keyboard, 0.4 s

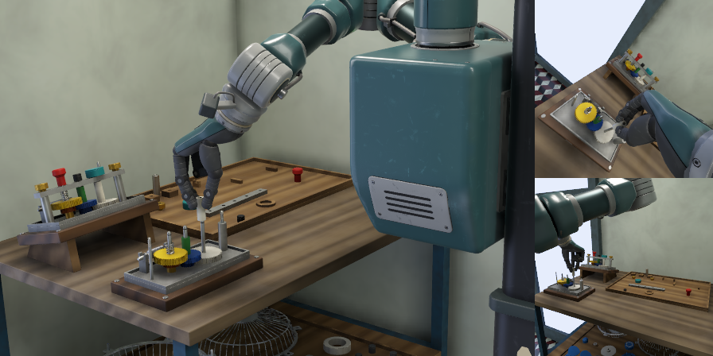R -114 397 1297, 0 100 0, -85 0 52, 5, tips 15 36 124, 24 55 126, 7 57 126, -10 41 61, -22 40 55. Camera 518, -1 27 96, 100 3 0

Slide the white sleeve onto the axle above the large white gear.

> f7 x5
